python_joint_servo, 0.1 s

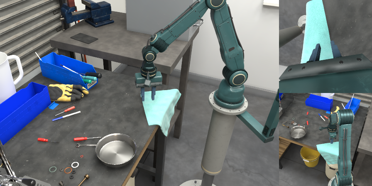R joints 15 20 119 0 41 -93, 368 -98 959, 0 0 -100, 98 -21 0, 34. Camera 741 771 1675, -29 -75 -59, -94 35 0
arm.servo_j([0.258, 0.353, 2.071, 0.005, 0.722, -1.620])
arm.gripper.move(0.034)

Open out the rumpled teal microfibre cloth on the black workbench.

arm.servo_j([0.255, 0.364, 2.060, 0.003, 0.718, -1.617])
